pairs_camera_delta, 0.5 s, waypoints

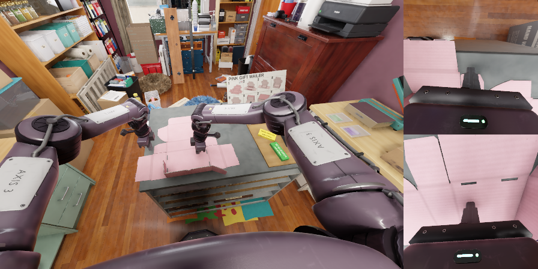R -23 97 760, -11 66 74, 16 75 -64, 0. L -292 77 766, 1 68 73, -10 -73 68, 0. Base. Head -9 49. Camera 652, 0 -66 -75

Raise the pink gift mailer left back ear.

R: position x=+1 y=+9 z=+5 rotation rx=-0.5 ry=-0.1 rz=+0.0 | L: position x=+1 y=+8 z=+7 rotation rx=-0.5 ry=-0.3 rz=-0.4 | base forward=+0 left=+0 turn_left=+0.0
